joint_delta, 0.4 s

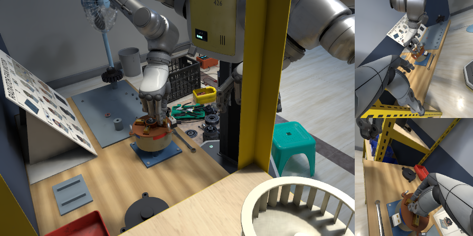R joints 113 23 -95 95 -110 53 -100, 541 175 109, 5 2 -100, 87 49 5, 2, tips 16 37 134, 17 60 136, 7 49 68, -11 47 60. L joints 118 115 -123 115 -54 53 134, 438 390 187, -1 0 -100, -61 79 0, 104, tips 9 10 133, 26 -112 134, 7 -112 135, -11 -43 71. Torso joints 659. Base. Camera 930 704 553, -53 -63 -56, -72 69 -8

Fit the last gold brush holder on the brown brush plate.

R498497499498498500501498t499510497i502490496m500499500r500500500 L500500500500500500500499t500500501i500500500m500499500r500500500 B500500500
